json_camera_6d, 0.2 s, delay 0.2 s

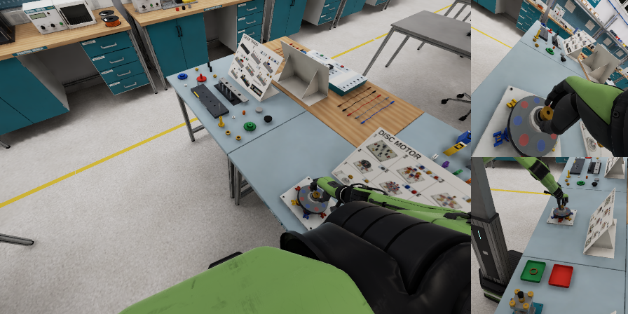R 354 160 777, 0 54 84, -29 -81 52, 34, tips 16 22 125, 24 70 125, 7 71 125, -10 40 66. Base. Head -22 56. Camera 840, 0 -56 -83
{"arm": {"position": [0.354, 0.160, 0.777], "rotation": [-0.957, 0.246, -0.157, -0.291, -0.805, 0.517], "gripper": 0.034, "thumb": [0.016, 0.022, 0.125], "index": [0.024, 0.070, 0.125], "middle": [0.007, 0.071, 0.125], "ring": [-0.010, 0.040, 0.066]}, "base": [0.000, 0.000, 0.000], "head": [-0.385, 0.978]}

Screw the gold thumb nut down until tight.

{"arm": {"position": [0.354, 0.160, 0.777], "rotation": [-0.957, 0.245, -0.156, -0.290, -0.806, 0.516], "gripper": 0.019, "thumb": [0.015, 0.030, 0.125], "index": [0.024, 0.063, 0.125], "middle": [0.007, 0.063, 0.125], "ring": [-0.010, 0.041, 0.066]}, "base": [0.000, 0.000, 0.000], "head": [-0.387, 0.978]}
